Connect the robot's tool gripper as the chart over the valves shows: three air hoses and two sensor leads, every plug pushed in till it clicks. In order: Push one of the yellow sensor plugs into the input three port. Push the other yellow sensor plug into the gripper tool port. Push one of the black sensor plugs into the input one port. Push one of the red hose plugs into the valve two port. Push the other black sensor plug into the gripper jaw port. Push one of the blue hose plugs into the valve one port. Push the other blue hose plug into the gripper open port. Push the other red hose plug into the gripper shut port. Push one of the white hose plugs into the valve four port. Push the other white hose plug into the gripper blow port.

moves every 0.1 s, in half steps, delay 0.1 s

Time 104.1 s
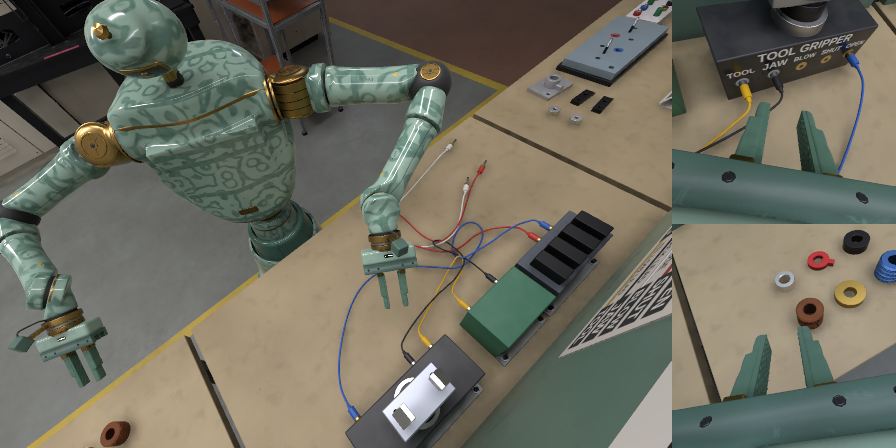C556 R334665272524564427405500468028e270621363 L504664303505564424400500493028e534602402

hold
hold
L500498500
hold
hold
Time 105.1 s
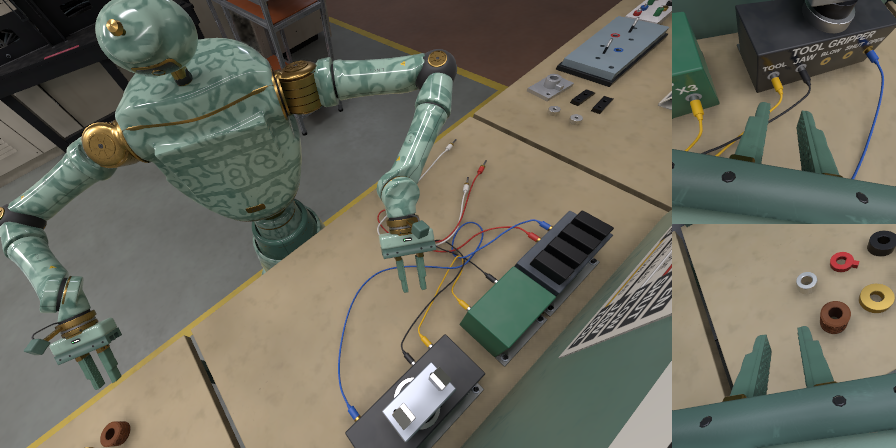C556 R347665271528564429407500464028e277621360 L517664312508564424400500490028e540603414

B496540550
B495545556
B494550561
B493553565
B492555568
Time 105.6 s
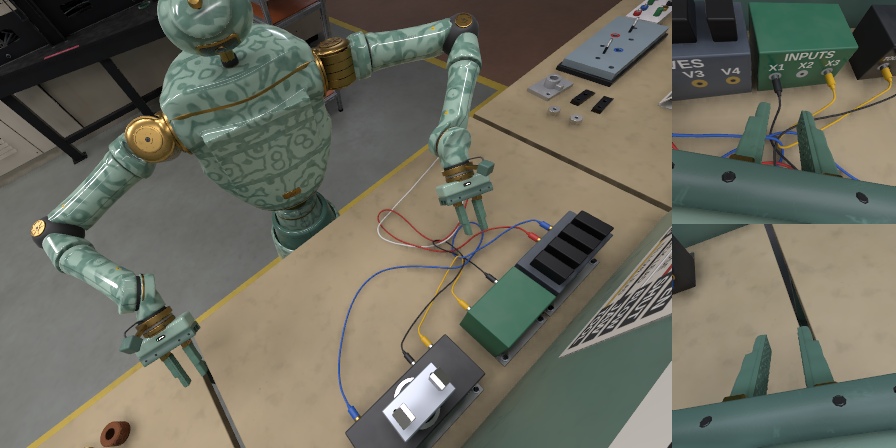C556 R403665272542564436416500445028e313621346 L560664347523564427405500470028e561603449

B492556570
B493555569
B493554567
B493552564
B494547559
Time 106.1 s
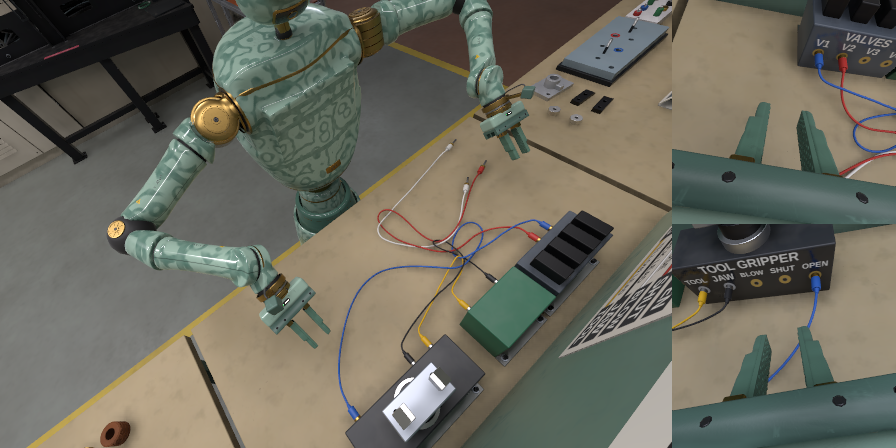C556 R469665291557564449433500426028e364621339 L603664404541564435415500447028e577603503

B495542553
B496537545
B497531537
B498523528
B498515519
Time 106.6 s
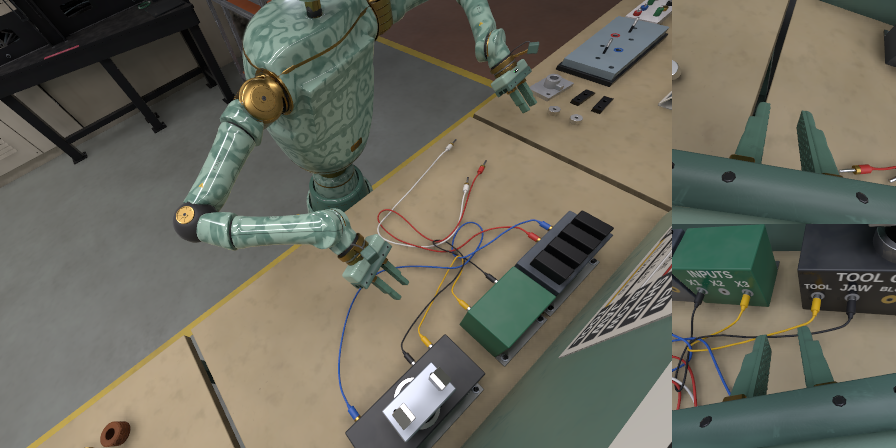C556 R511665313565564459447500415028e401621342 L622664448551564443426500433028e580603543

B499507509
hold
hold
hold
hold
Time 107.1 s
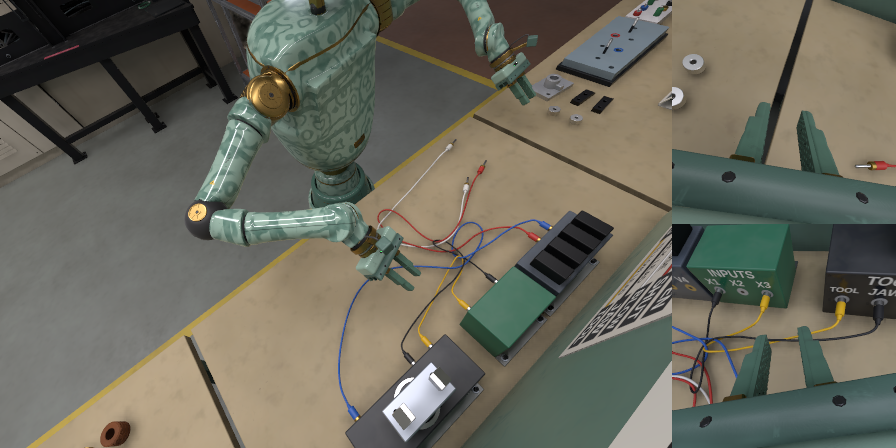C556 R516665316566564461449500414028e408621343 L624664453553564444428500431028e579603550

hold
hold
R509502512500492500500
R519506527500484500500
R528508537500476500500
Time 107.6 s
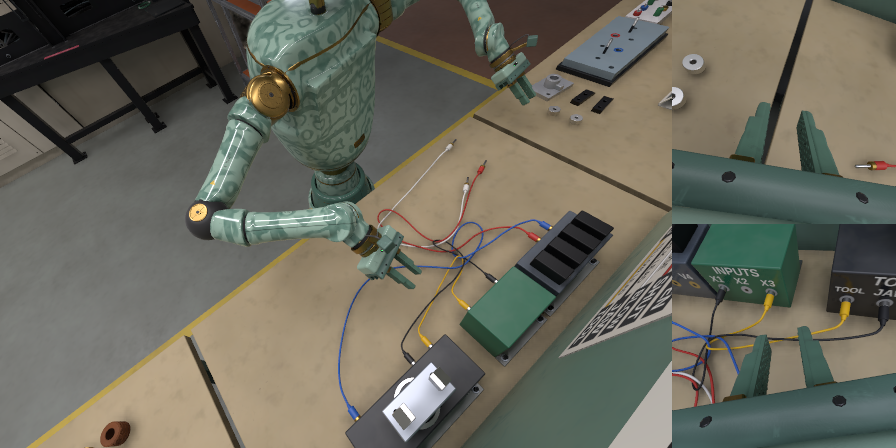C556 R517665317567564463451500413028e408622343 L624664453553564444428500431028e579603550

R532512546500472500500
R536514550500468500500
R539514556500464498500
R539512556500464498500
R539514556500464500500
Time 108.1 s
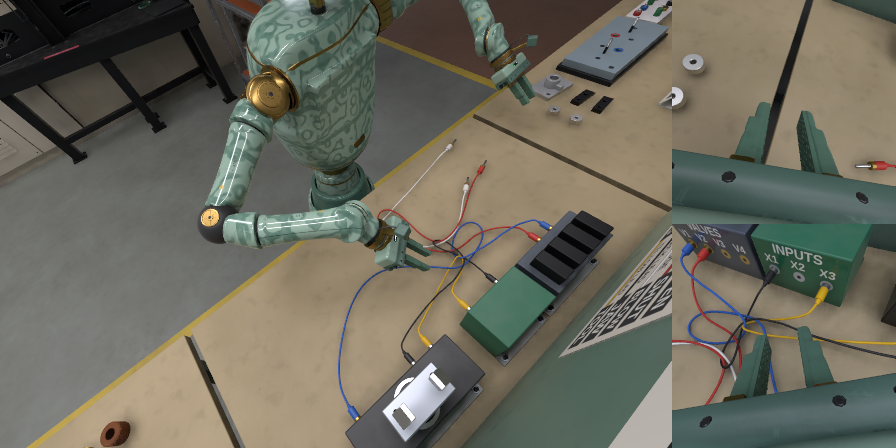C556 R527669331575564484480500402028e413626343 L624664453553564444428500431028e579603550

R537514558500464500500
R537512558500464500500
R537514558500464500500
R537514558502464500500e542510494
R535512558502464500500
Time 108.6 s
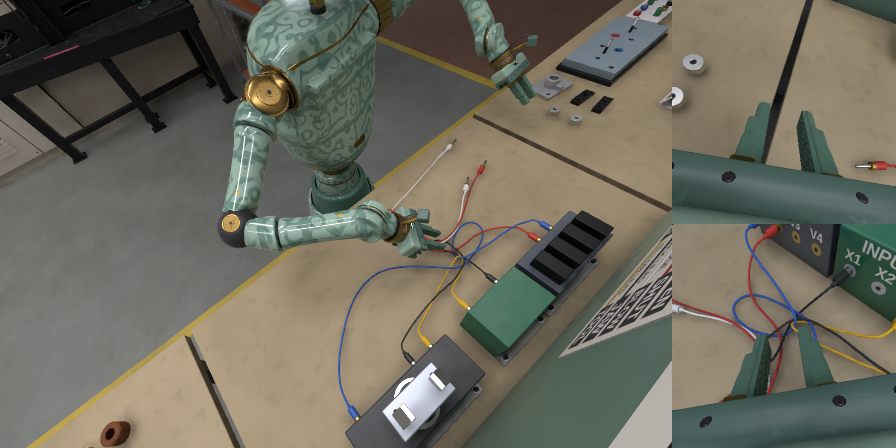C556 R537673347576564510513500401028e422630341 L624664453553564444428500431028e579603550

R535512556500464500500
R535512556500464498500
R533514558500464498500
R533512556500464500500
R533514556500464500500
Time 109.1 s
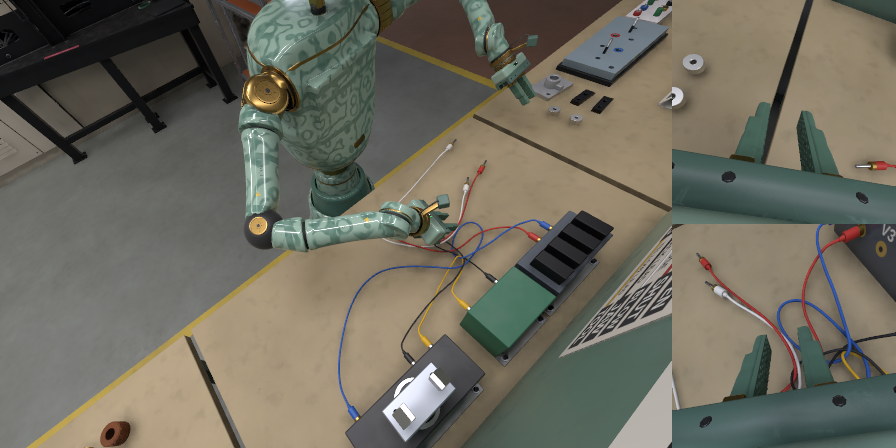C556 R547677362569564535545500411028e435634341 L624664453553564444428500431028e579603550

R533514556500466500500
R533512556500466500500
R531512556500464500500
R531512556500464498500
R532512554500466498500
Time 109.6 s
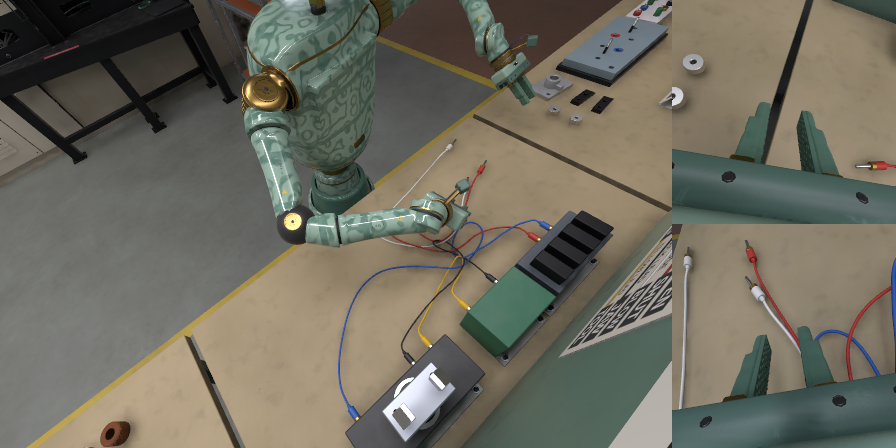C556 R556681377553564556572500431028e453638344 L624664453553564445428500431028e579603550

R532512552500466500500
R528512547500468500500
R524512541500474500500
R518508533500480500500
R513504525500484500500
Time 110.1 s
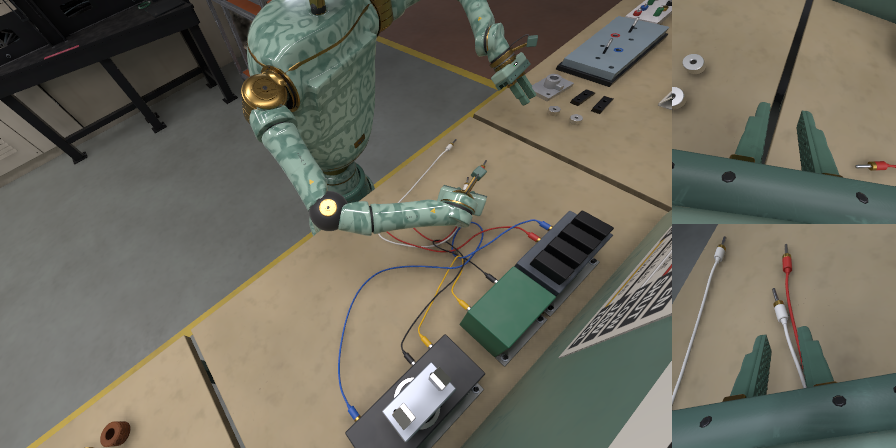C556 R564685389535563569589501454028e472638351 L624664453553564445428500431028e579603550

R507502512
R502500504498498500500
hold
hold
hold
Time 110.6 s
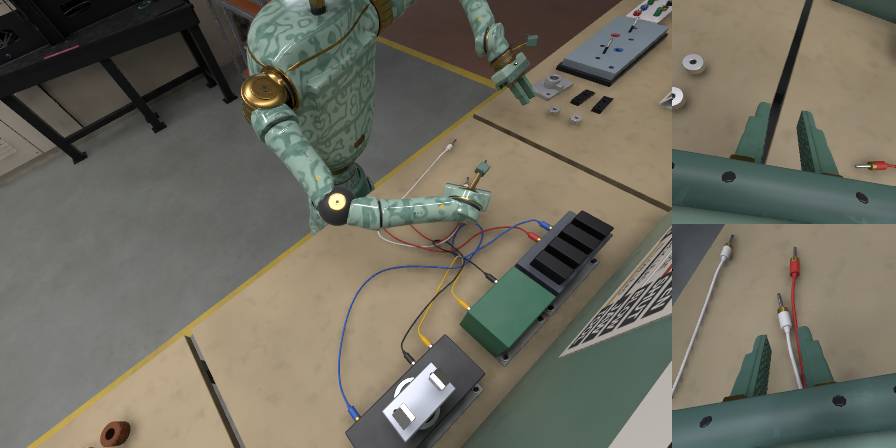C556 R565685392531564570591500459028e477638354 L624664453553564444428500431028e579603550

hold
R500500502
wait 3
R509500514502504498500
R523500531502510498500
R532500544500514500500
R536500550500518500500
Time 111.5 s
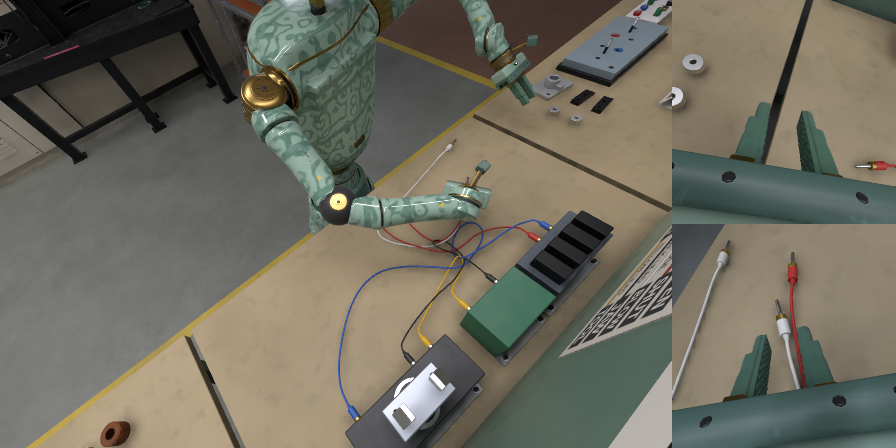C556 R568686395534563570590500456028e478639355 L624664453553564444428500431028e579603550

R536502550502518500500
R534502546502516498500
R528500537500514498500
R521500527500510500500
R509500514
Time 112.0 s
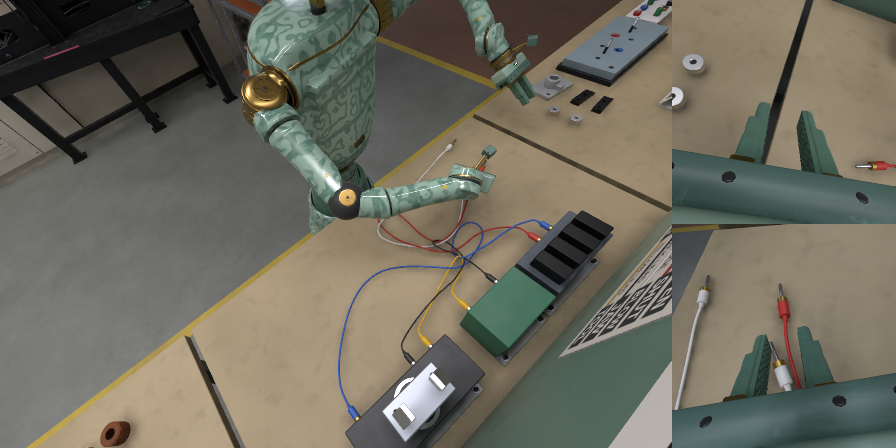C556 R577686407544562565582500443028e482642361 L624664453553564444428500431028e579603550

R502500504
hold
hold
R507510514
R517520527
R522528537
